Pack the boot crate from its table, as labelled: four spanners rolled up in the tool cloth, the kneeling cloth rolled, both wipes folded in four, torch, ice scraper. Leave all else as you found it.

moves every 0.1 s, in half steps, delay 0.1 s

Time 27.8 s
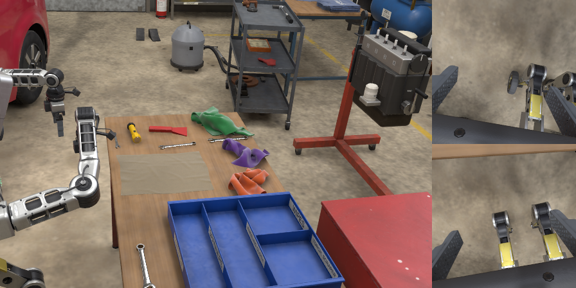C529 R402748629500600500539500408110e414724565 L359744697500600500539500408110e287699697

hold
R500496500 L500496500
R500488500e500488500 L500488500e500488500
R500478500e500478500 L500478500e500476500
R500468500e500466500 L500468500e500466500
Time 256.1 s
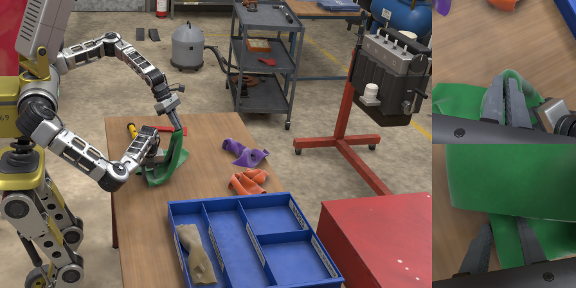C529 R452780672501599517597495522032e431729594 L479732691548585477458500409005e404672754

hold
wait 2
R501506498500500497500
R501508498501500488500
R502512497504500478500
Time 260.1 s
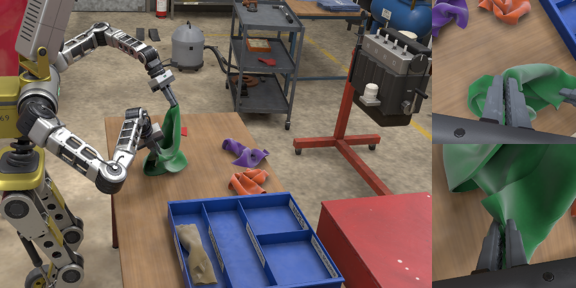C529 R462744663535586536588456520006e432716574 L474711702553581475457500410005e391665765

R518432496509498492500 L487462521500500497500
R518434496510498493500 L487462521498500496500
R518434496509496494500 L487462521
R518434496509496494500 L487462521500500497500e477488511
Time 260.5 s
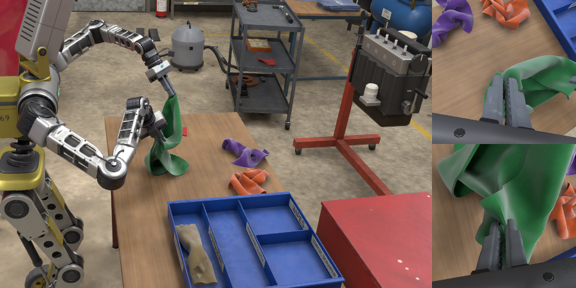C529 R465730662538582543585450519006e434711572 L471702706556579474457500410005e386664768

R517432497508496493500 L490460520498500496500e475486511
R513432499508496493500 L487464521498500496500
R510430503506496495500 L489464522
R508430503506498495500 L490462520500500497500
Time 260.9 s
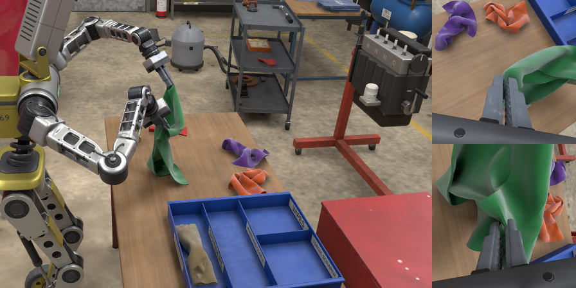C529 R469716662540578548582446519006e435706572 L468694711557577473458500409005e381661770

R509430502505498494500 L493460517498500496500
R509430502505496494500 L491460516498500496500
R509430502506496495500 L488458516498500496500
R509430502506498495500 L490458517498500496500
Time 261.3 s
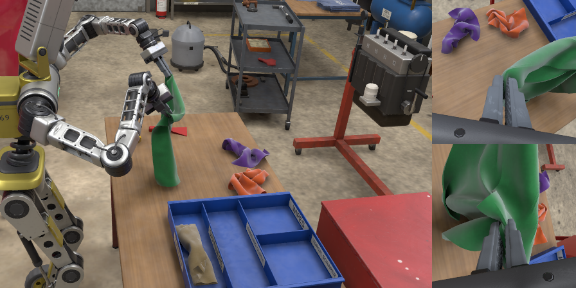C529 R471701662542574552579442519006e438699574 L467686715559576472457500409005e378661772

R510430500508498493500 L492458514498500496500
R510430503508496493500 L492460514
R510432503506496495500 L492460514498500496500
R509432502505498494500 L491460516498500496500
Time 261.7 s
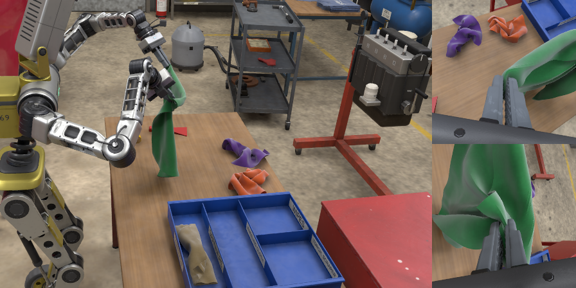C529 R473686662544570557576438518006e439693576 L465677718561574471458500409005e375660773

R507432500505498494500 L491458516498500496500e484488501
R510430500506496495500 L489458515498500496500
R510434500506496495500 L491462513498500496500
R507460500 L494476508
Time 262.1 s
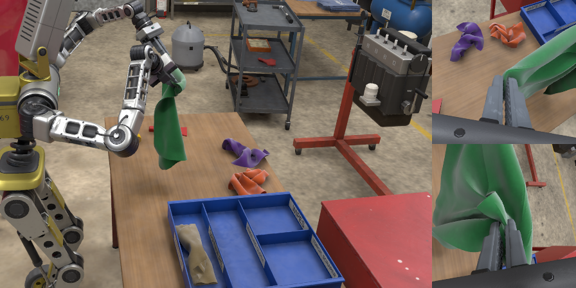C529 R474671662545566560574435517006e441686579 L463668721563571470458500409005e372658773

R503486500502500497500
hold
hold
hold
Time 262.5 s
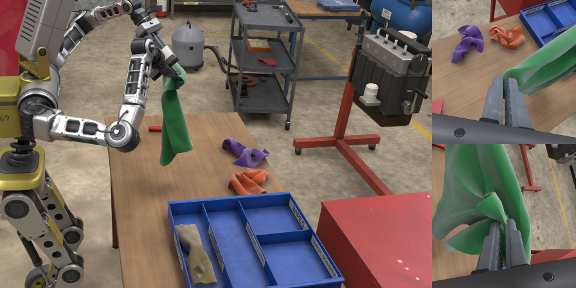C529 R475666662545564562572433517006e441683580 L462665722564571470457500409005e371657774

hold
hold
hold
R498526496492496497500 L498524496502500501500
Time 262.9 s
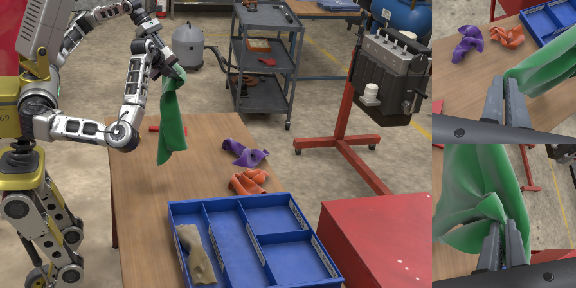C529 R475666662545564562572433517006e441683580 L462665722564571470458500409005e372657774

R499554492485492494500 L495548494
R497568490483488493500 L496560492500500503500
R494570491483488493500 L494558491500500503500
R493570490483488493500 L495558489502500504500
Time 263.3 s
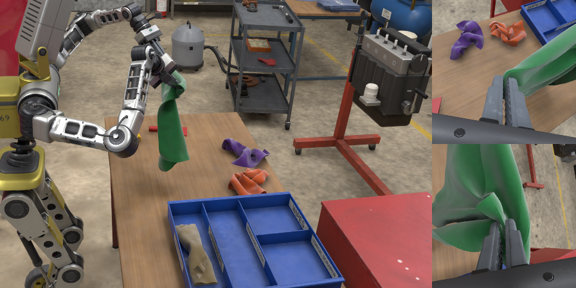C529 R475675661545568558569432526006e440688577 L461673721563572470458500409005e371660775

R495568489483488493500 L494560491e495512506
R495568489483488493500 L496560492500500503500e494508505
R494568491483488493500 L498558493503500502500e498514506
R488564489483486493500 L495560494e501518506
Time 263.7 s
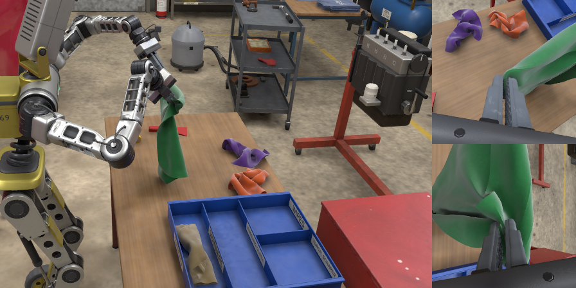C529 R474690659544572554562433540006e438694573 L460686719562573471458500409005e370663777

R481562489482484494490 L490560493500500503500
R478562489482482494500 L483558490500500503500
R478564489482482494500 L479556487502500504500
R478564489484482495500 L479554487
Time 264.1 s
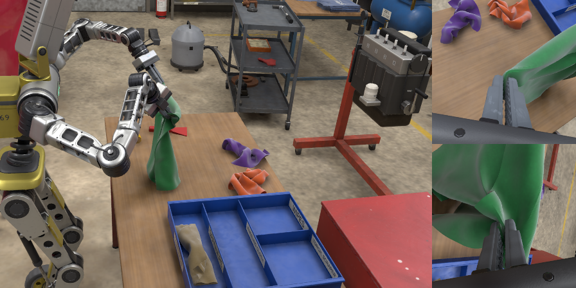C529 R470704657541577549554436555005e436699569 L458699717560575472458500409005e370667778

R475566489484482495500 L480552490500500503500
R474566491482480494500 L479556492500502503500
R473564490482480494500 L479556492500502503500
R477564488482482494500 L480556490500500503500e499512502
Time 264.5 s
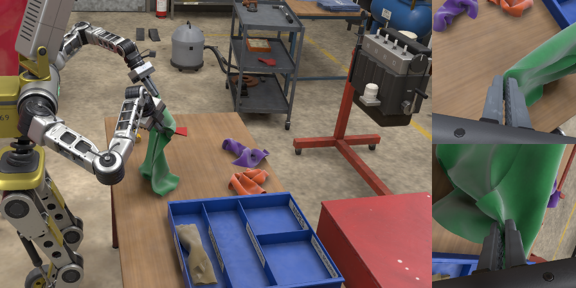C529 R465718655538581545543442569005e433703566 L454710715559576473457500410005e369671779

R478564486484482495500 L481556489502500504500e502508501
R478562486484482495500 L481554489e502510501
R478562486484482495500e489506487 L480554490500500503500
R477562488484480495500e490508490 L477552491500500503500
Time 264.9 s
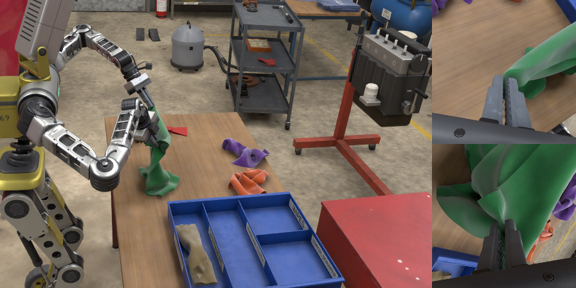C529 R460731652536585539532449580005e430707563 L450722713557578473457500410005e369674780

R477564488484480495500 L475554489
R475564489484482498500 L478556489502500501500
R476564492483482500500 L480556490502500504500
R478564493484480501500 L480556490502500504500
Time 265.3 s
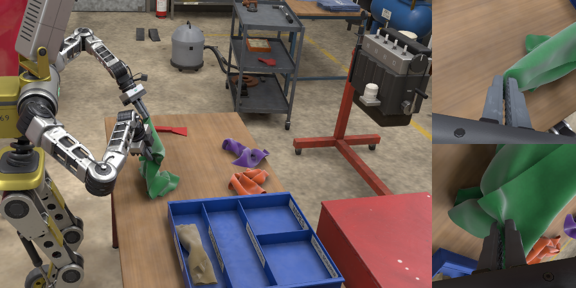C529 R455745650533588534519459589005e428710561 L445734711556579474457500410005e369678780

R479564492484480501500 L482556491
R480566490486482499500 L480556493500500503500
R481566489486482499500 L478556493502500504500
R481566489484480501500 L479556492
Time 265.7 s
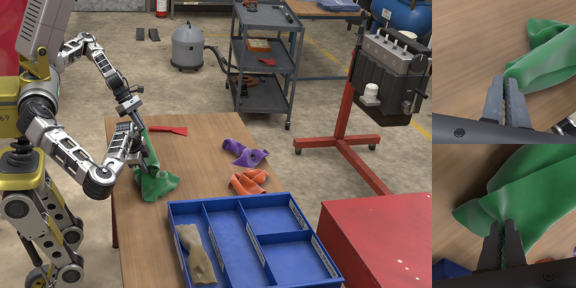C529 R451759648528592528506469595005e426714561 L441746709554580475458500409005e371683780

R480566490484480501500 L479556492500500503500
R477566491484480501500 L479556492500500503500e511522495
R478558489486482499500 L482552494
R488536493491488498500 L489532495502500501500
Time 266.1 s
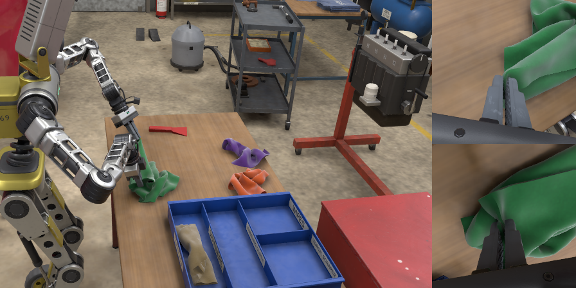C529 R446773646524595522493480598005e425718562 L436758707552582476458500409005e373689779

hold
hold
hold
R497502500500502500515
R497504500500502500509
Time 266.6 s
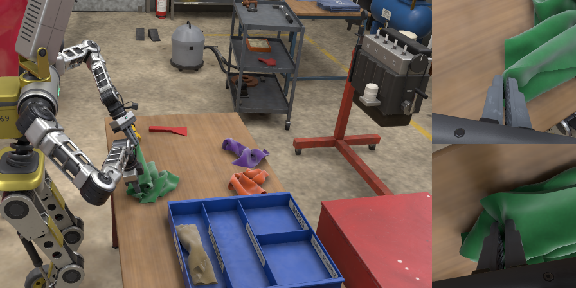C529 R445778645523595519488483598005e425719563 L435762707552582476458501409005e374691779

hold
R499500502500500500506
hold
hold
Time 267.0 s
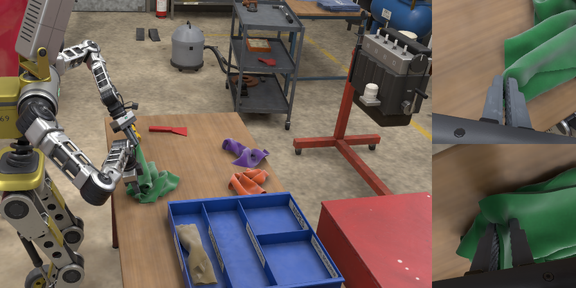C529 R444778645523595519488483598020e425720563 L435762707552582476458501409005e374691779

hold
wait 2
R497500500500498500505
R494500501
R490502500500498500497
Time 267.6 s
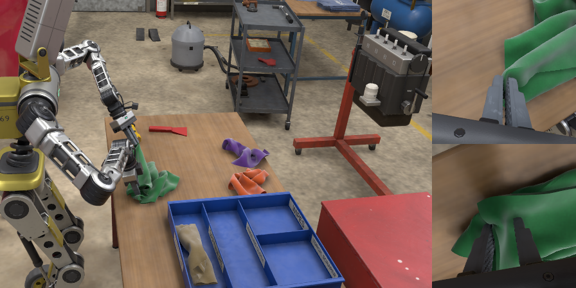C529 R444778646523595519488483598025e425720563 L435762707552582476458501409005e374691779

R487502498
R486502499
R486504499
R484504498
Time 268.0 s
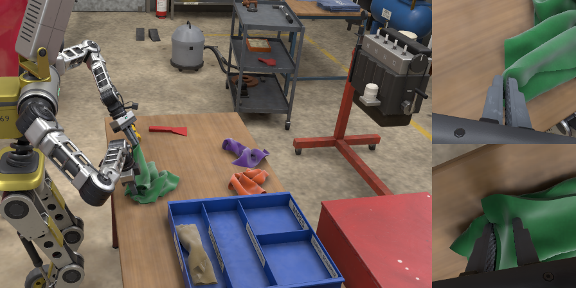C529 R441778646523595520487483598022e424720563 L435762707552582476458501409005e374691779

R484502498
hold
hold
hold
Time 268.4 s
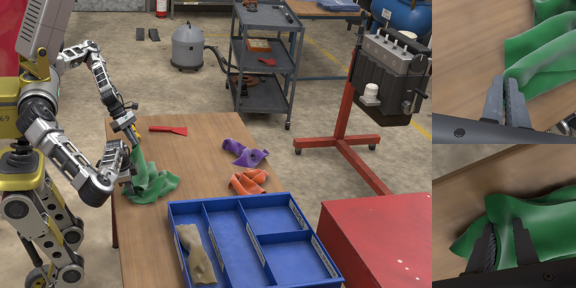C529 R439779645523595520487483598022e423721563 L435762707552582476458501409005e374691779

R500500497500502500490
R499500494500502500490
R500502493500500500497
R500502493500500500494
R500500493
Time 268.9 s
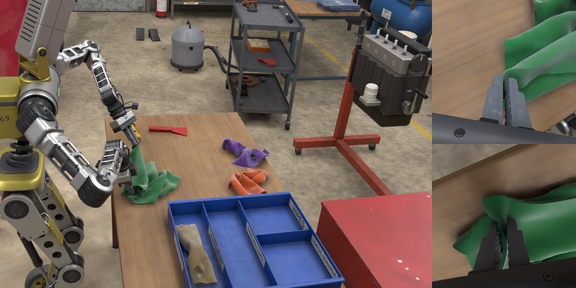C529 R439779645523595519488483598010e423721562 L435762707552582476458501409005e374691779

R500500493
hold
hold
R501502498
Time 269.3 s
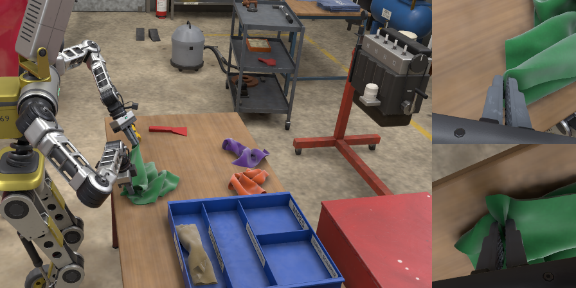C529 R439779643523595520488483598006e422720561 L435762707552582476458500409005e374691779

hold
hold
R500500497
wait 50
R503500500
R504490501
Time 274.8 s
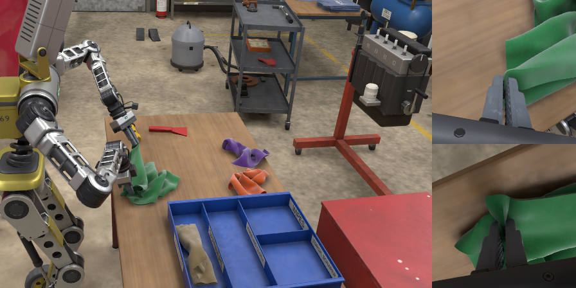C529 R439778643523595520488483598006e422720560 L435762707552582476458500409005e374691779

R508478503
R509468504
R510460507
R511452508
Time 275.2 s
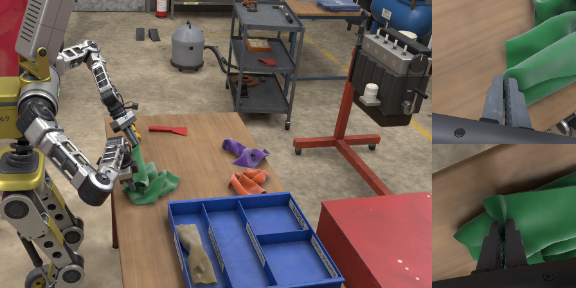C529 R440773644523595519488483598006e424719561 L435762707552582476458501409005e374691779

R513448509
R516446509
R514450508
R509468504
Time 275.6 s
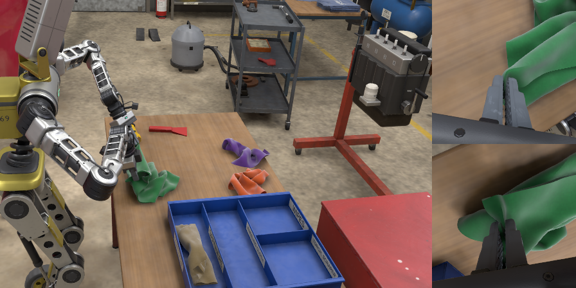C529 R443762645524595519488483598006e427715562 L435762707552582476458501409005e374691779

hold
hold
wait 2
R494514498499500502500
R488528493500500503500
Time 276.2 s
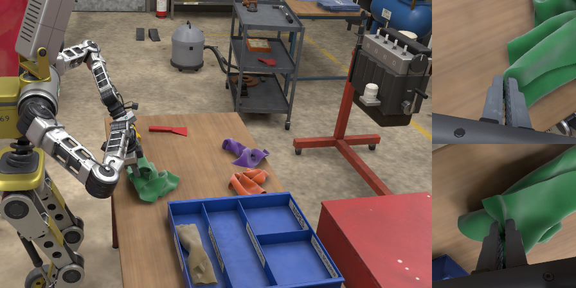C529 R444760646523595519488483598006e428713563 L435762707552582476458501409005e374691779

R484536491500500503500
R483536490499500504500
R485534489
R488534489498500503500
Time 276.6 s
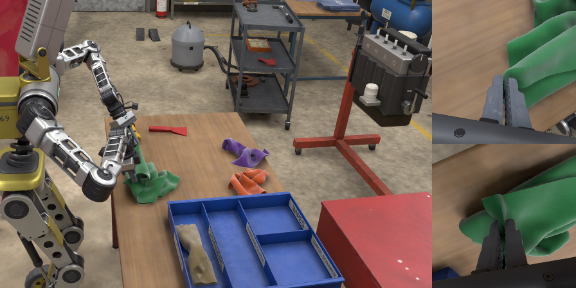C529 R441767644521596519488483598006e426716562 L435762707552582476458501409005e374691779

R487536491499500504500
R486538492499500504500
R488538493499500504500
R489534495
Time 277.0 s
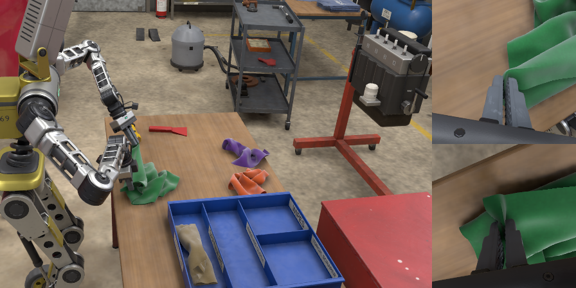C529 R438774642518597519489483598006e423718560 L435762707552582476458501409005e374691779

R494522495499500502500
hold
hold
hold
R500502497497500500514
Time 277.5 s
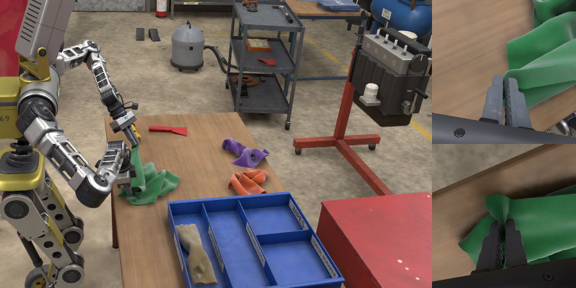C529 R437779642517597519489483598006e422720560 L435762707552582476457500410005e374691779

hold
R501498498499500502514
R502488501
R502482501
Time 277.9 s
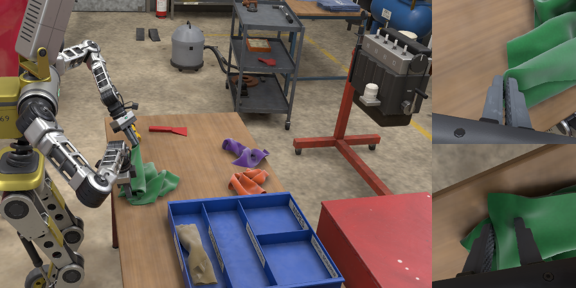C529 R437778641516597518489484598026e422719560 L435762707552582476458501409005e374691779

R500474500
R500466500
R500462500
R502460501500500500505
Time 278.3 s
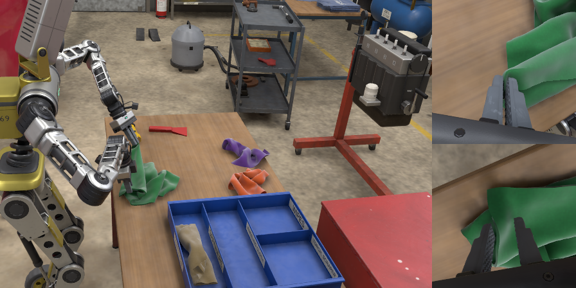C529 R437772641516597518489484598026e423717560 L435762707552582476458501409005e374691779

R500464500
R500470500500500500497
R500484500
hold
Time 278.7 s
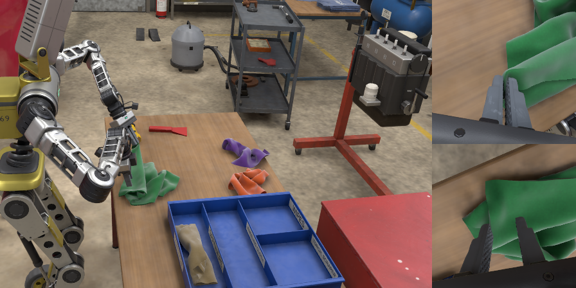C529 R437765642516597518489484598028e425715560 L435762707552582476458501409005e374691779

hold
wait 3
R494504491511504505500
R491508481522510511500
R488508476528512513500
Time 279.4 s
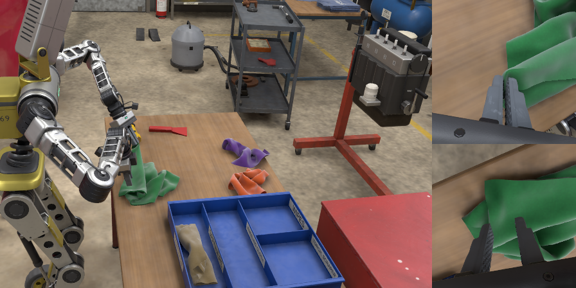C529 R437765641515597520490481598028e423714558 L435762707552582476458500409005e374691779

R487506478528512513500
R489506477528512513500
R491506478528512513500
R491508481529510511500
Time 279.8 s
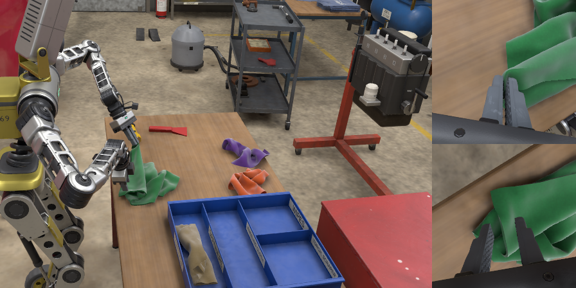C529 R434767636509592538502461592028e412710545 L435762707552582476458500409005e374691779

R492510484528510509500
R490516493529506504500
R489522502531502498500
R488524506532502496500
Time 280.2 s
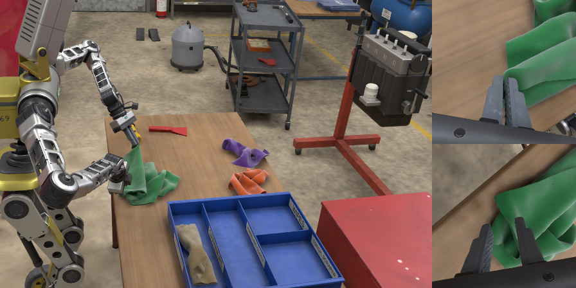C529 R432769633507582557510443582028e403705537 L435762707552582476458501409005e374691779

R487524508532502496500
R487522508531502498500
R488520506530500497500
R495516504521502495500
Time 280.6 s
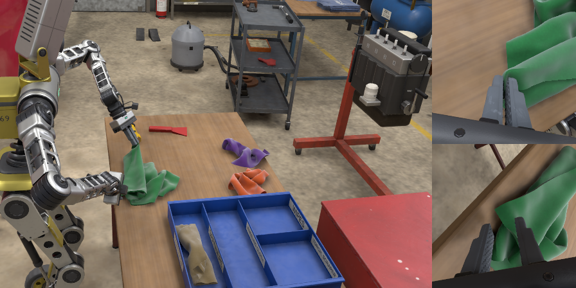C529 R429774635509566574510425566028e398705535 L435762707552582476458501409005e374691779

hold
hold
hold
hold
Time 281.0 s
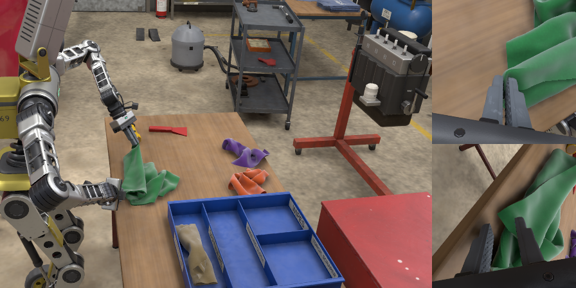C529 R429776635512559580508419559028e397706535 L435762707552582476458501409005e374691779

R498500503492496501500
R495500506482494501505
R498500509476494502500
R500500507473494503500e522504514
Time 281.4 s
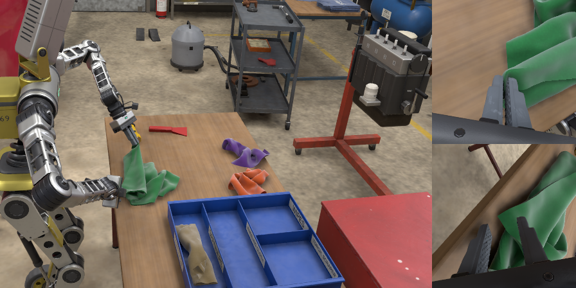C529 R428776636509566575507425565033e399706536 L435762707552582476458501409005e374691779

R500500507473494503500
R498500509474494501500
R498500509473494503500
R500496510473494503503
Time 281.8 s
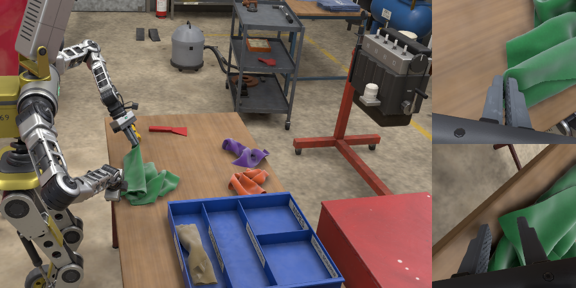C529 R428777638504579561505439579033e404708539 L435762707552582476458501409005e374690779

R498498509474492501500
R498504506473492500495
R498508506473494500500
R500508507473496500500
